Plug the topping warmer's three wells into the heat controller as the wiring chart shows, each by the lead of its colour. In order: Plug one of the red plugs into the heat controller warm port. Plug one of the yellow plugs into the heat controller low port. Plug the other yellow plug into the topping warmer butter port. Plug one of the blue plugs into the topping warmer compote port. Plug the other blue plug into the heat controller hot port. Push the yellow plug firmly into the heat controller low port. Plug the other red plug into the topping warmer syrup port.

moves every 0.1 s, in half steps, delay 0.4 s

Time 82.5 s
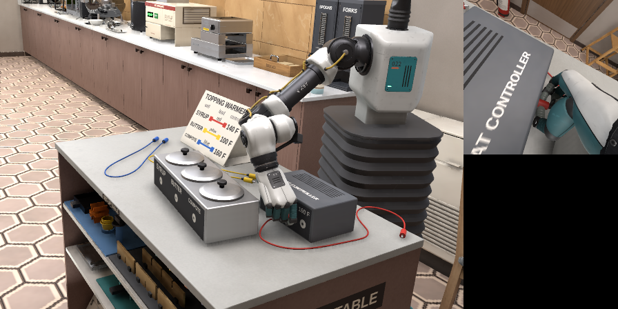C519 R537641544508597522541517411003t516534606i518558608m507545563r490543556l478542551e527604633

R509496505
R509496507500498500500
R511498507500496500500
R511498507500496500500
R513498507500496500500
R511498507500496500500
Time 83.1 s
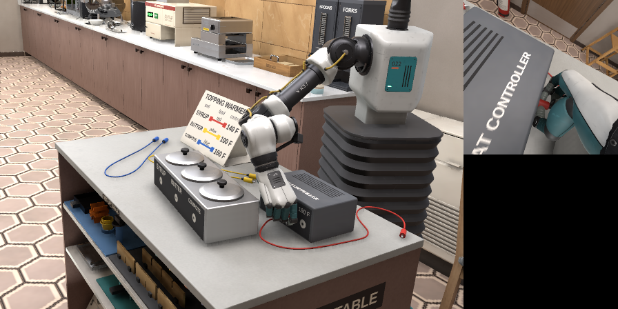C519 R537641544508597522541517411002t516534606i519558607m507545563r490543556l478542551e527604633

R511498507500496500500
hold
hold
R504498504
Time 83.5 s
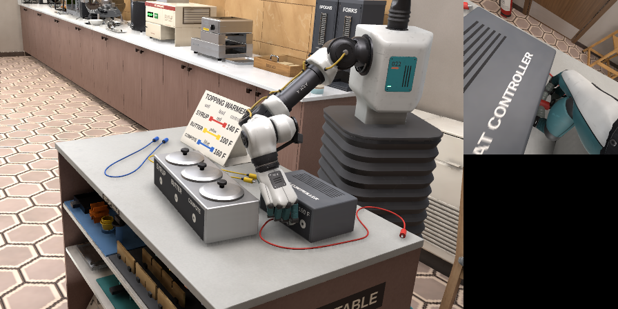C519 R537641544508597523543517412002t517534606i519558607m507545563r490543556l478542551e527604632

R502498504
hold
hold
Rt502505498i501494498
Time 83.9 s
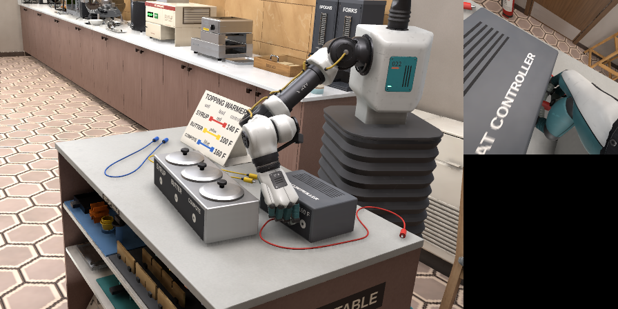C519 R538641544508597523545517412001t517534606i519557607m507545563r490543556l478542551e527604632

Rt502504499i501495499
R502498502t501503499i500496499
R500498500
R498498500t501502499r500499501
R498496500i500497498m500500501l501500501
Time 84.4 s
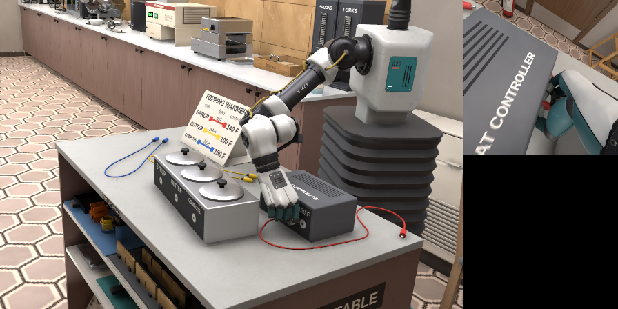C519 R538641544508597523545517412001t518534606i519557607m507545563r490543556l478542551e527604632

R496496498m500499502r500499502l501499502
R496496498t500502499i500497499m500499503
R496496498r500500502
Ri500497499m500500502l500500501
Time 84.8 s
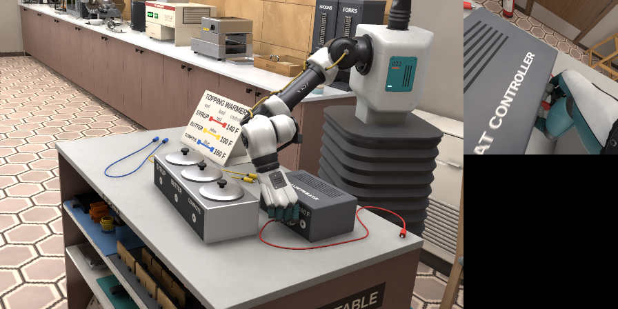C519 R537641544508597523545517412002t518534606i518557608m507545563r490543556l478542551e528604632

Rt499502499
Rr500499501l500500501
hold
Rt499501499i500499499
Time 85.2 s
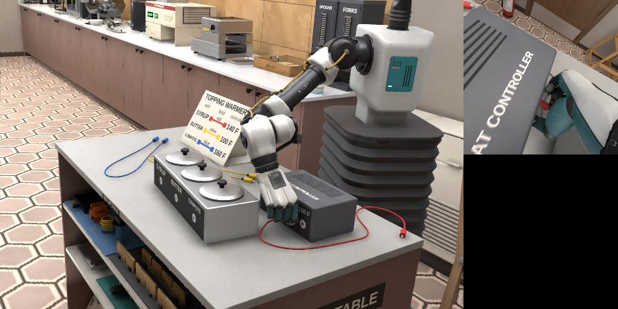C519 R537641544508597523545517412002t519533607i518557608m507544566r490542559l479541553e528604632

Rt500501500i500499500r500501499
Rt500498500i500502500l500500499
Rt500495501i499504500
Rt499493501i499508500m500500502r500499502l500500501
Rt499497500i499506500m500499504r500500502l500500503
Rt499500499m500500505r500500502
Rt499502499m500500504r500500502
Rm500500503l500500502
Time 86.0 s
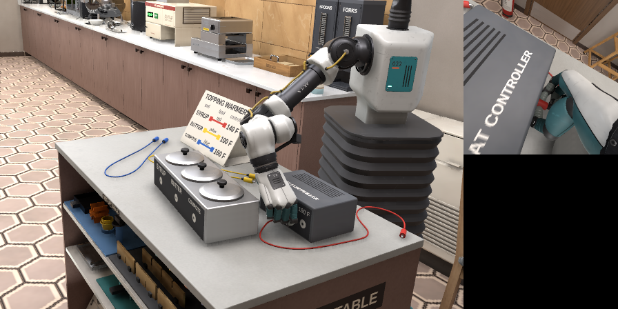C519 R536641544507597523545517412006t519531607i518560608m507544567r490542559l478541553e528604631

Rr500500502
Rr500500502
Rr500500502
Rr500499503l501499502
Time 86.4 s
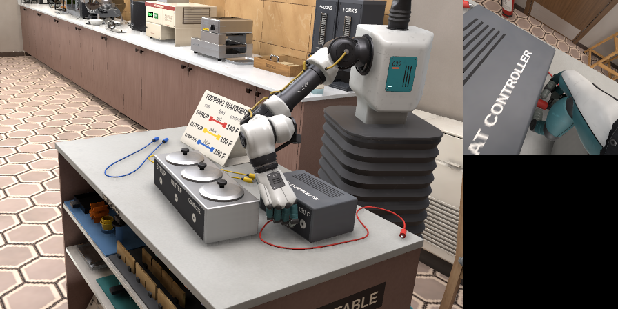C519 R536641544507597523545517412011t518528607i517566608m507544572r490542562l478541556e528604631

hold
R498496500502498504500r500499501l501499501
R494498497503496508500
R493498495503496510500
R491498495503494510500
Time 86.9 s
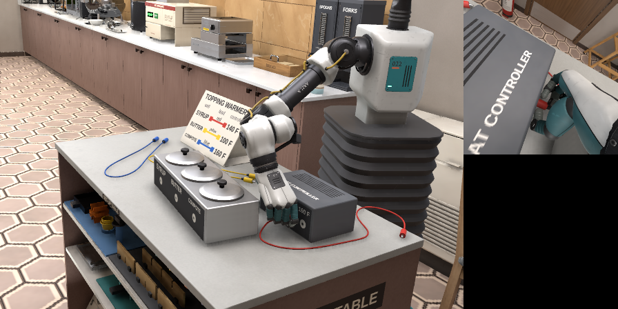C519 R536641544507597523545517412010t518529607i517566608m507543574r490541566l478540559e528604631

R491496495503494510500
R491496495503494510500
R492498497505496510500
R494498497503496508500
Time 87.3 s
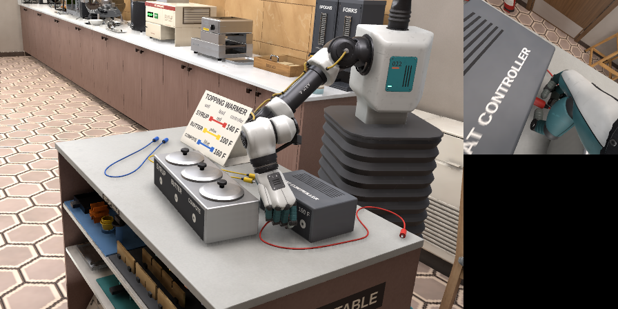C519 R535641543502597525546521414010t518529607i517566608m507543574r490540566l479539559e530605629

R496496498503496506500
hold
hold
hold
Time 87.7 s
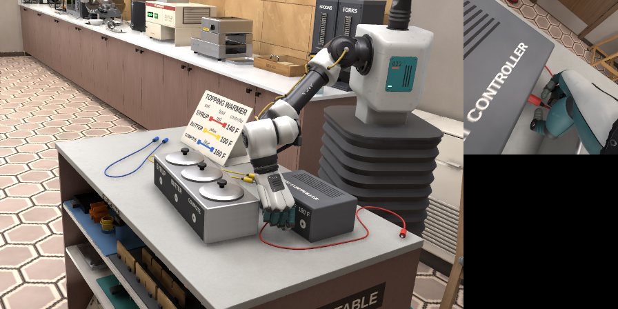C519 R532642542495596528547527416010t518529607i517566608m507543574r490540566l479539559e534606624

R502498504t500505500i501494500
hold
R500498502i501494500
Ri501494500
Ri501494500
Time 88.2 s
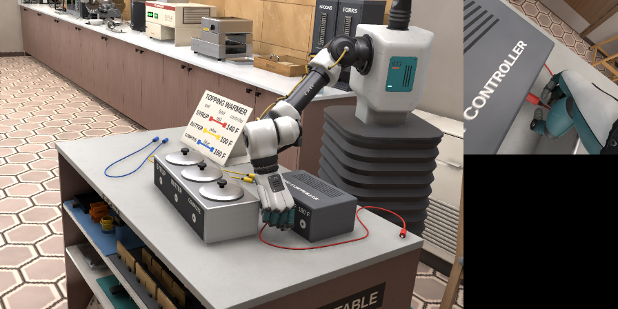C519 R532642541493596528548528417010t518529607i517566608m507543574r490540566l479539559e535606623

Rt500501500i501494500
Rt500503500i500495499
Rt500504500i500499499
Rt500500499i500498499
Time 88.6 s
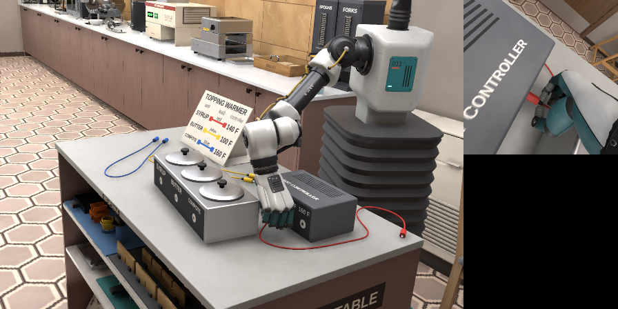C519 R532642541493596528548528417001t518534607i519557609m507543574r490540566l479539559e535607623

R504498504t500502498i501496498m500500499r500500499l500500499
Rt500504497i501493497m500500497r500500497l500500497
R507496505
R509496505m500500497r500500497l501500497
R509496507m500500497r500500497l501501498
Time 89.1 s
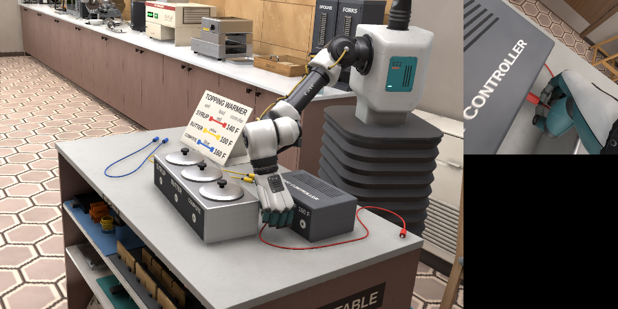C519 R532642541493596528548528417000t517536607i519554609m507543574r490540566l479539559e535607623

R511496507m500500497l501501498
R511494507t502504499m500500497r500500497l500500498
R511494507t502504499i501495497m500500497l500500498
R513494507m500500497r500501497l500500498
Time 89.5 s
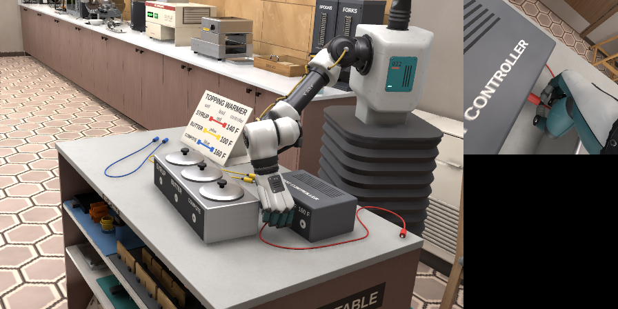C519 R532642542493596528548528417000t516536606i519552608m507543571r490540563l479539556e535607623

Rm500500497l500501498
Rm500501498r500501498
Rr499501498
hold
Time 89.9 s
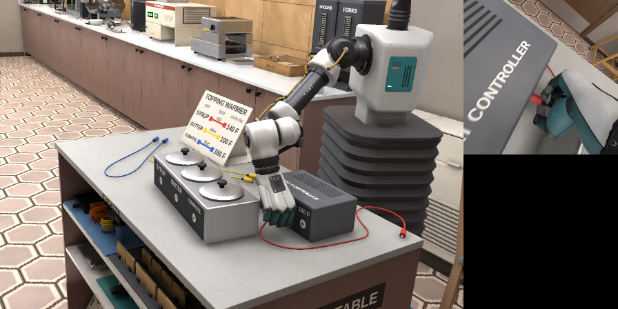C519 R532642542493596528548528417000t517537605i519551608m507543567r490540559l479540554e535607624

Rm500501499r499501499l500501499
R511496507
R513496507
R515496507
R515494507
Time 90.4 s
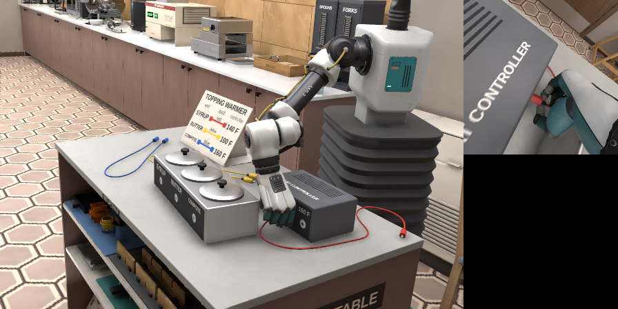C519 R533642542493596529548528417000t517538606i519551608m507544564r490542556l479541551e535607624

hold
R515494509
hold
hold
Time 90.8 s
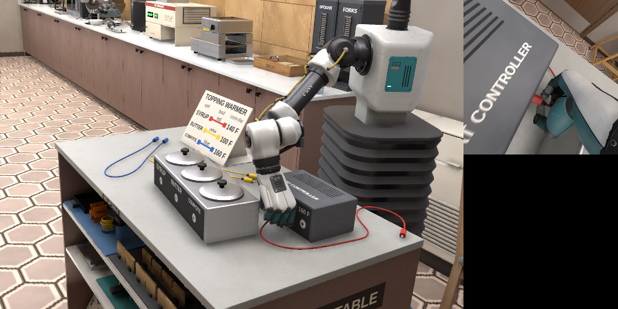C519 R533642542493596528548528417000t517538605i519551608m507545563r490542556l478542551e535607624

hold
R517494506
R517494508
R519494508
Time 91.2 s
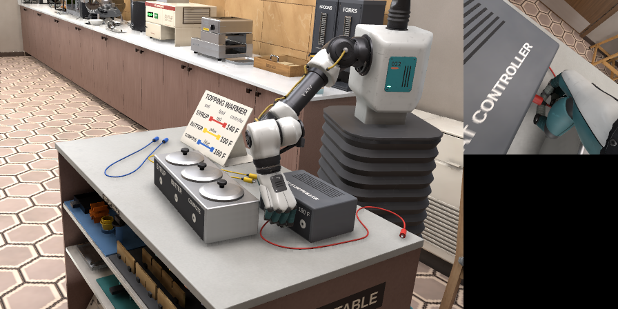C519 R533642543493596529548528417000t517538606i519552609m507545563r490542556l478542551e534607625

R519494510
hold
hold
hold
R508494503t501503499r500501500
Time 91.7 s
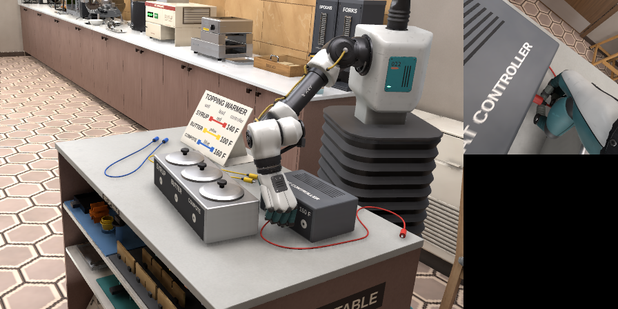C519 R534642543493596529548528417000t517538606i519552609m507545563r490542556l478542551e534607625

R502494502t501499500i501499497m499500502r500500502l500499501
R498494498t500493501i499509499m499499504r500498506l501498505
R494494497498500500500t500489502i498515499m500497508r500498505l500499505
R496484496t500489501i498514500m500499508r500499507l501498507
R496474498
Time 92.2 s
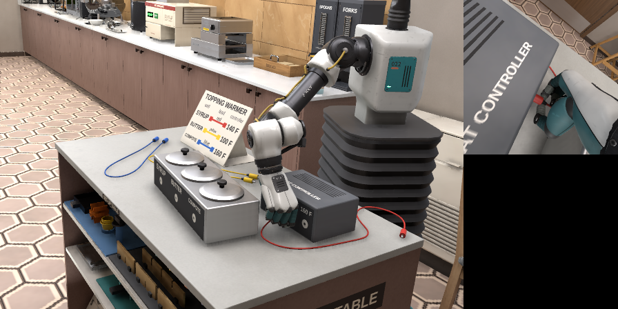C519 R534642543493596529548528417000t517538605i519552609m507545563r490542556l478542551e535608625

R500464500i500503500m500501504r500499503
R502460502r500500501l500500501
R504454504498510498500r500500501
R504446504494518499500
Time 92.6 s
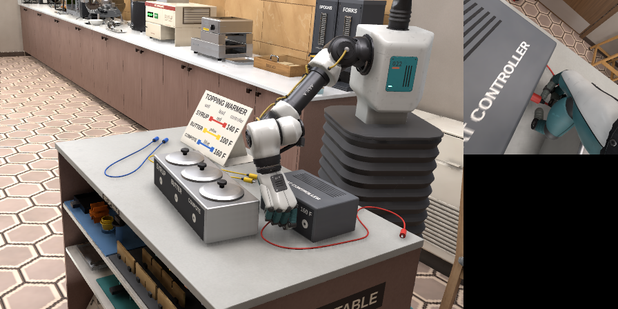C519 R533641542494596528548528417011t517529607i517566608m506543570r490540562l478540557e535607624

R509438505492524497500
R513428505490528497500
R515426505490530497500
R518426502490530497500
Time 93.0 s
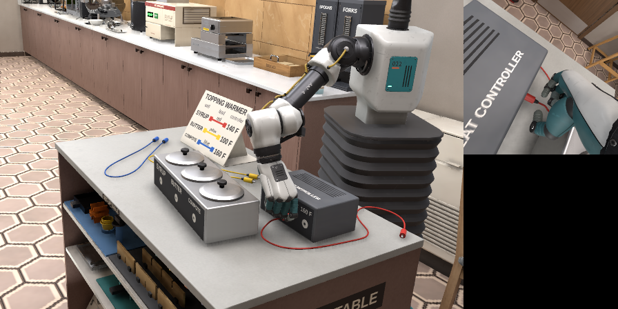C519 R533634542494596528546527415015t517526607i517569608m506544574r490540566l479539560e532604624

R522438502489530495500
R524450504491530495500
R524466504492530497500
R524476502492530499500
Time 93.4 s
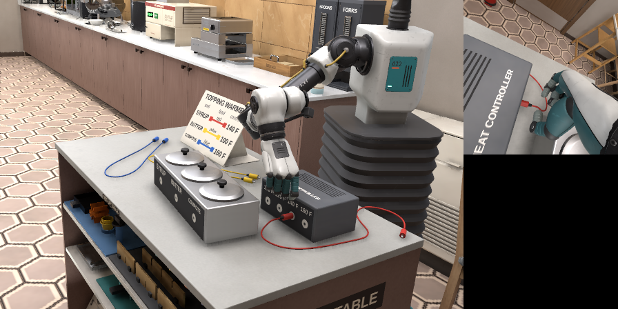C519 R535621543501598522530520407015t517526607i517569608m506544574r490540566l479539560e525598628

R528484501492530501500
R532486503492530501500
R536488502492530501500
R536490500492528503500
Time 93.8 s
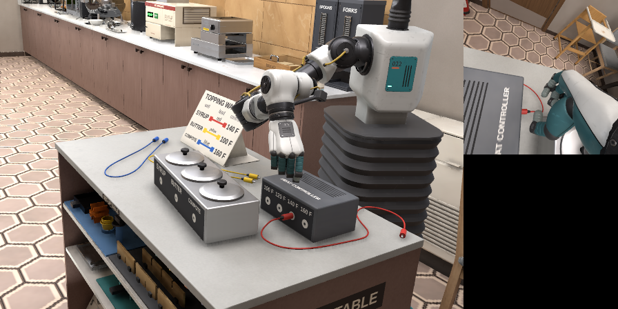C519 R540611542507599514509513401015t517526607i517569608m506544574r490540566l479539560e521594631

R540490500492528503500
R544492500492530503500
R546494499492530501500
R546496499492528501500
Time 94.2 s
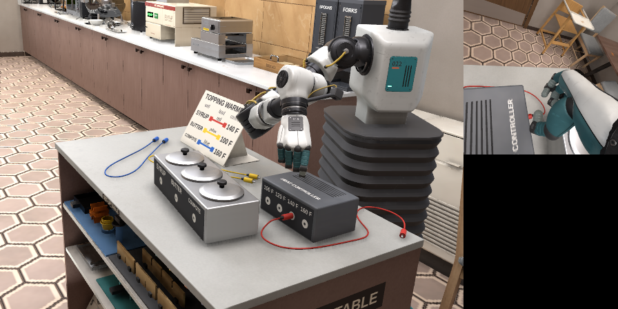C519 R546609542509599506488508401015t517526607i517569608m506544574r490540566l479539560e526601630

R532498501496518502500
R514498503
hold
hold
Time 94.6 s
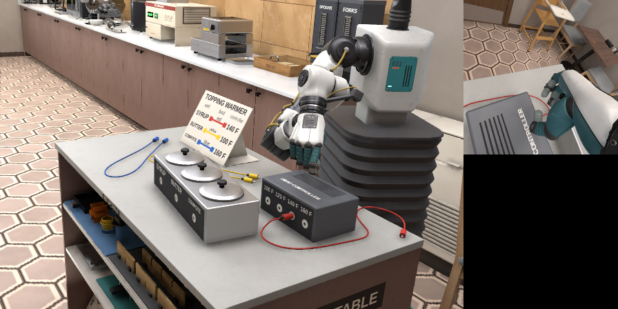C519 R554607542509600499468502405015t517526607i517569608m506544574r490540566l479539560e546615622

hold
B500500499
B498501492
B496502477
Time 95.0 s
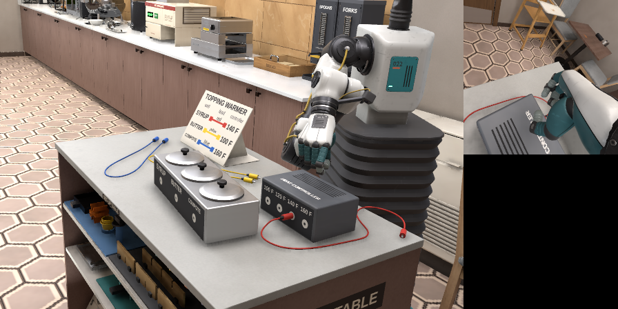C519 R558608541508600496460500408015t517526607i517569608m506544574r490540566l479539560e557619618

B493503460
B490503447
B488504436
B487505429
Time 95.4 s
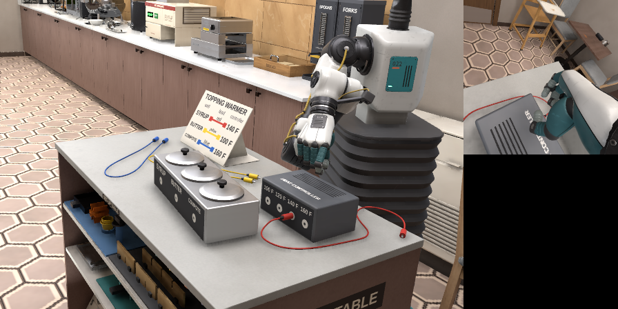C519 R557608542508600496460500409015t517526607i517569608m506544574r490540566l479539560e557619619

B486506427
B487505430
B488505435
B490504446
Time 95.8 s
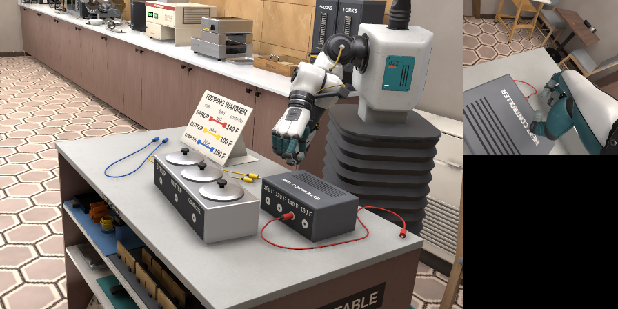C519 R541608558507600495447500415015t517526607i517569608m506544574r490540566l479539560e552619634

B493503461
B496501477
hold
hold
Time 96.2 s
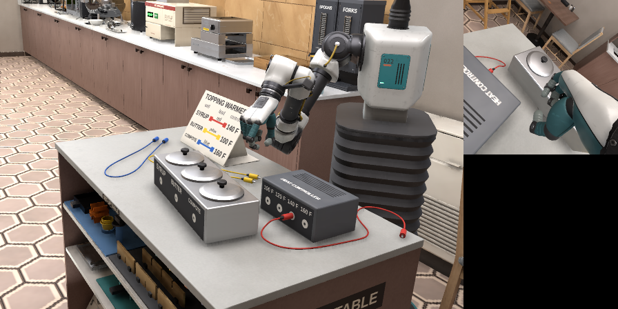C519 R522607584506600494431500428015t517526607i517569608m506544574r490540566l479539560e549619656

hold
hold
hold
hold
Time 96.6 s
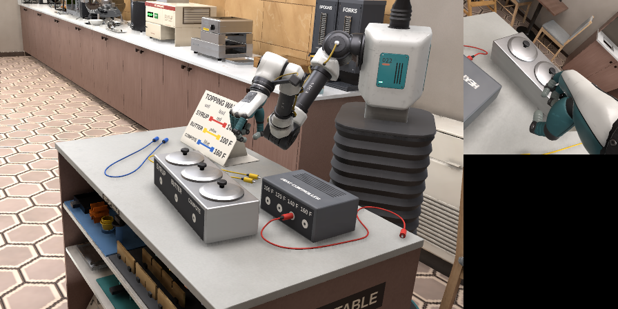C519 R517607595506600493426500433015t517526607i517569608m506544574r490540566l479539560e548619665

hold
hold
R509496475500486500500t500505500i500495500
R517496452500472498500
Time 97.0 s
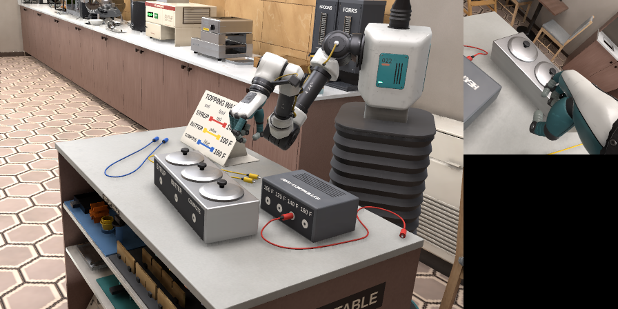C519 R517608595506600494426500433015t517526607i517569608m506544574r490540566l479539560e548619665

R520496438498464498500i500495500
R516496440498462498500i501495500
R515498446498462498500t500501500i501495500
R515500452498464496500t500502500i501495500
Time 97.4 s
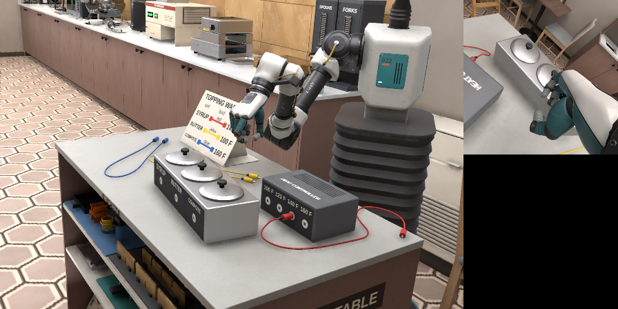C519 R517607592506600494430500429012t517528607i517566608m506544574r490540566l479539560e549619663

R516500456498464496500t500503500i500495500
R516498458498464498500t500504500i500495500
R514500464498464498500i500495500
R513500469498464498500t500503500i501495500
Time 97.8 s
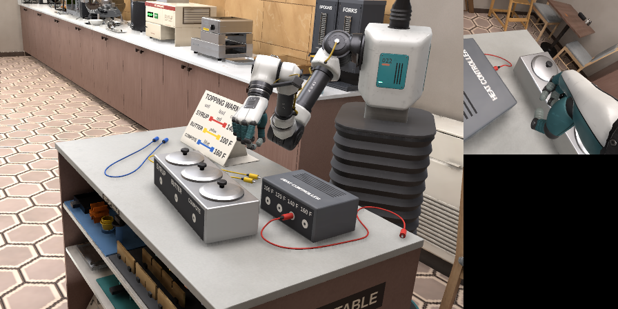C519 R520608580509599495451501413006t517531607i518560608m506544574r490540566l479539560e550616655

R509500475498464498500t500503499
R510502483498464498500t500503499
R509506487498464498500t500503500
R509510487500464498500t500504500
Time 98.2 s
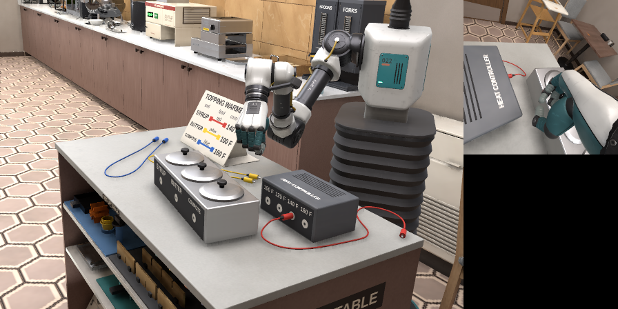C519 R523609572512599498475501403000t517535607i519554608m506544574r490540566l479539560e550613650

R509514489500464498500t500504500
R509518491500464498500t500500499i500498499
R507524491500464498500t501502498i501496497m500500499r500500499l500500499
R505526491500464498500t501504497i501494496m500500497r500500497l501500497
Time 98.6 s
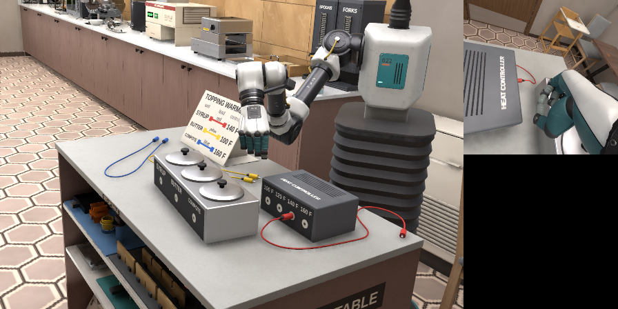C519 R524610568514599500500500400000t517538607i519552608m506544574r490540566l479539560e547610648

R505528493500462498500
R506526495500466498500i500496498m500500497r500500497l501501497
R504524498500476498500m500500497r500500497l501500497
R502524500500488500500m500500497r500500497l500500498
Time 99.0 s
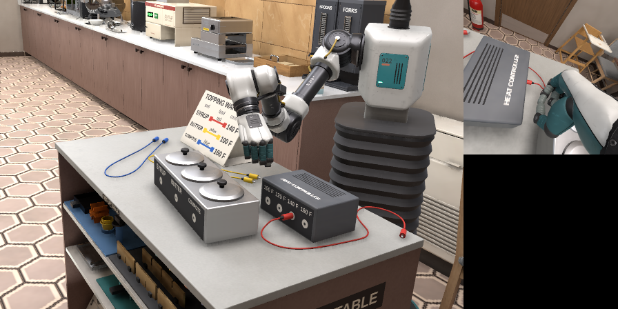C519 R525615566515599504526500403000t518539606i520551608m506544574r490540566l479539559e546607646

R502524502500496500500m500500497r500500497l500500498
R502528502m500500497r500501497l500500498
R502528502m500500497l500501498
R502530500m500500497r500501498l500501498
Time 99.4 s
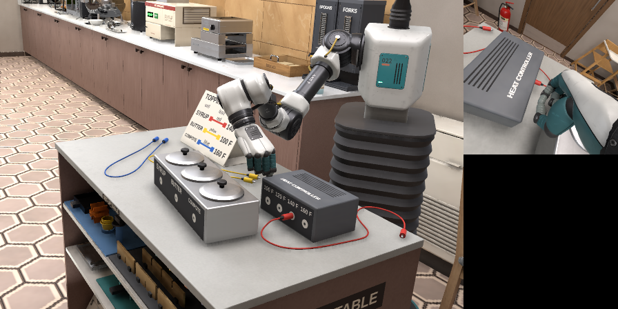C519 R526621565515599508545500411000t517540606i519550607m507544570r490540561l480539555e546604642

R502530500m500500497r500501498
R500528502l500501499
R500514502m500501498r500501499
R502504502r500501499l500501499
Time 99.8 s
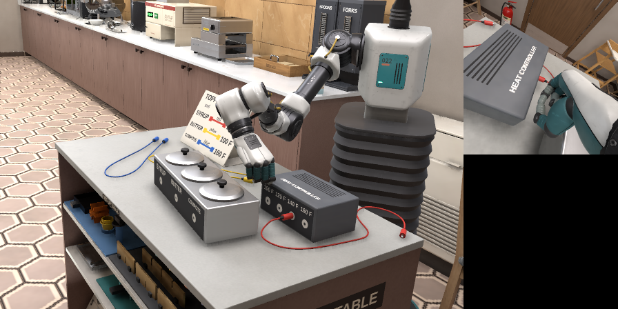C519 R526627565515599508546500411000t517540606i519550607m507544566r490541558l479540553e547605643

Rr500501499
hold
hold
R509496505
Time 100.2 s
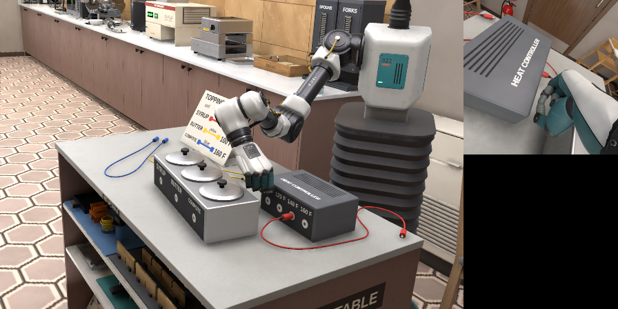C519 R525632565515599508546500411000t517540606i519550607m507545563r490542557l478541551e548607644

R513496509500502500500
R513496511500504500500
R513496511500504500500
R513496511500504500500
R515498511500504500500
R515498511500504500500
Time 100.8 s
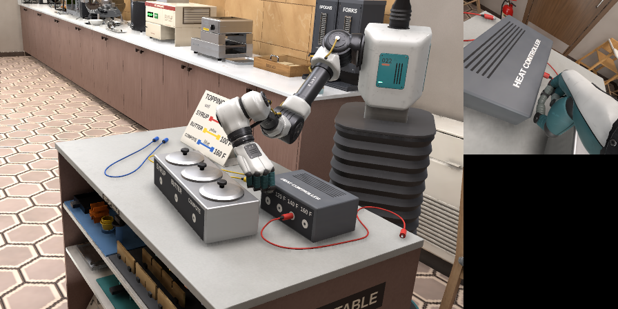C519 R526632565515599508546500411000t517540606i519550607m507545563r490542556l478541551e548608645

R519498512500504500500
R524498514500504500500
R526498513500504500500
R526498513
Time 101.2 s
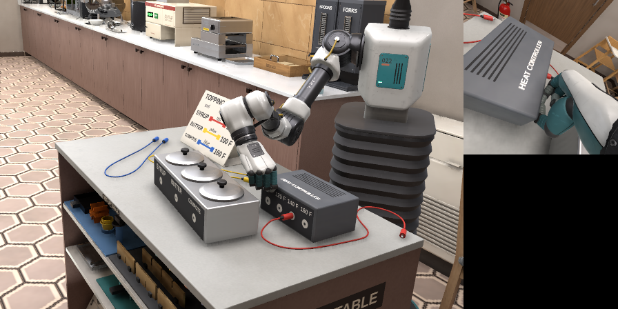C519 R528632567515599507543500410000t517540606i519551607m507545563r490542556l478541551e548610647

R525500511500504498500
R525500509
R525500509500504500500
R523500508
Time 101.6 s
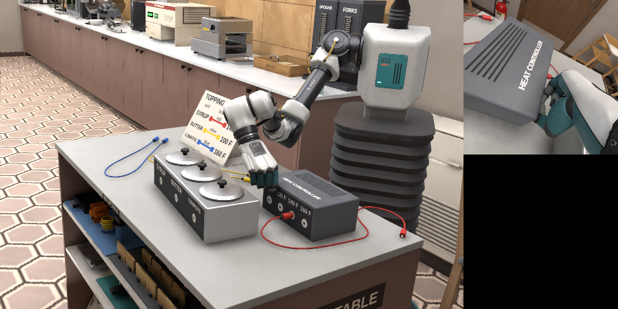C519 R529632569515599506540500408000t517540606i519551607m507545563r490542556l478541551e549613650

hold
hold
hold
hold
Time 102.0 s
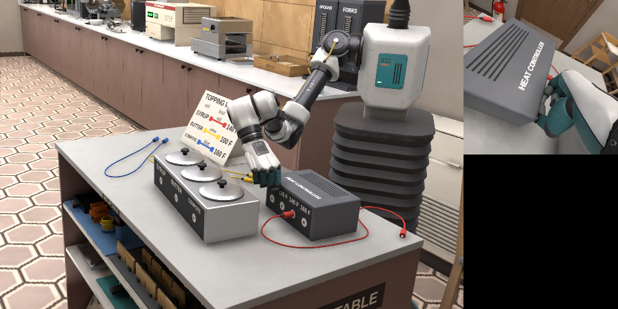C519 R532632570516599506537500407000t517540606i519550607m507545563r490542556l478541551e550615653

R504494496t501502499i500499499m500500501l500500501
R495488492t499491503i498512503m500500503r500499502
R491476495t498480504i497524503m499499508r500498505l501498505
R492464499t498475503i496527503m499499509r500498509l501498508
R496450502i498519501m500499508
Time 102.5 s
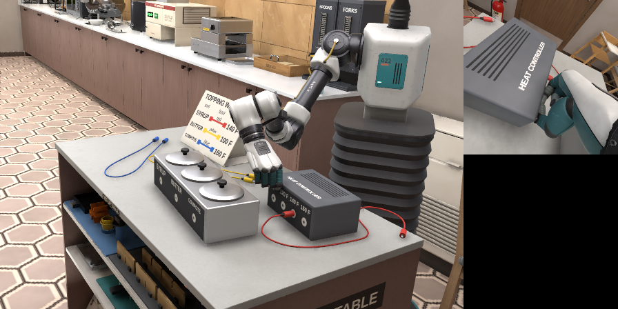C519 R532632571516599506537500407000t517539606i519550607m507545562r490542556l478541551e550615653

R498440502500502500500
R502446502500510502500m500500502r500500502
R506458501500520502500
R513466505498528504500
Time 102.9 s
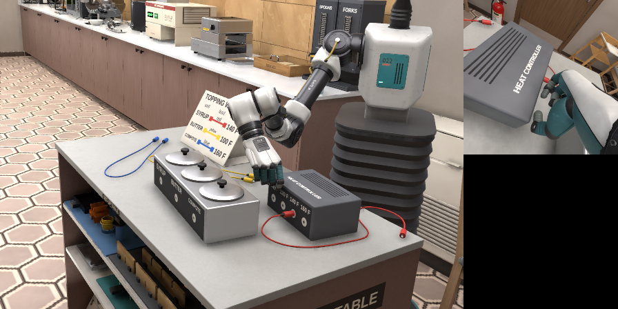C519 R531629570516599506537500407021t516522610i516572610m506544570r490540561l479539556e549613651

R517470508498532504500
R523472510501534506500
R525474509501534506500
R531478511501534506500
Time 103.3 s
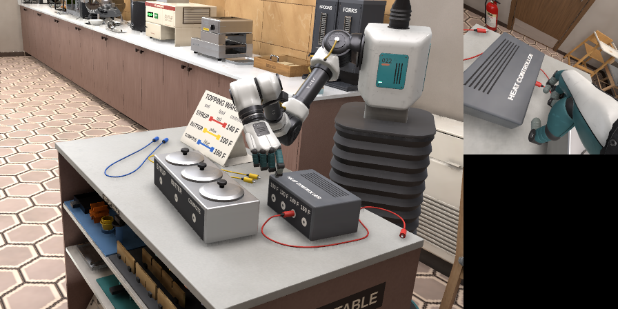C519 R531619570515599505530500405034t515513609i516580611m506544574r490540566l479539559e547611650

R533484513501532506500
R537488512501532506500
R537490512498532504500
R527492509500522504500
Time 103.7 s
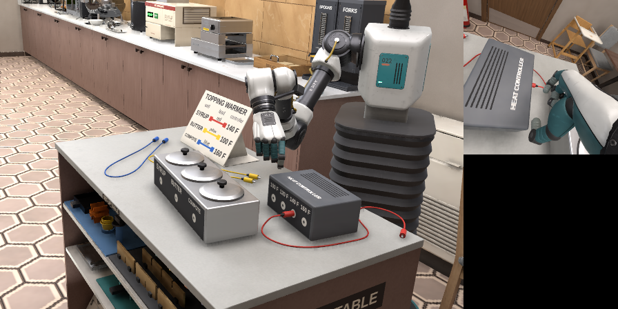C519 R534613571513599501507500400034t515513609i516580611m506544574r490540566l479539559e553615650

hold
hold
hold
hold
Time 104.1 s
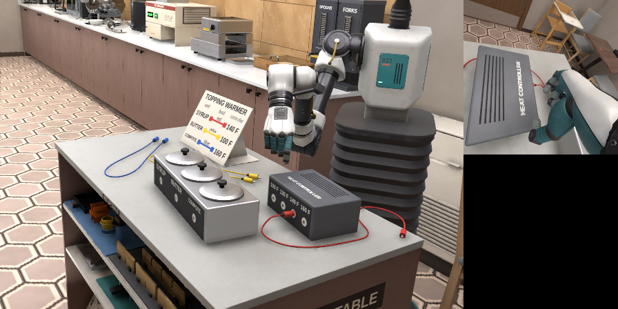C519 R541611573509600498484499401034t515513609i516580611m506544574r490540566l479539559e566620646

B501500496
B502502484
B505503468
B507505452
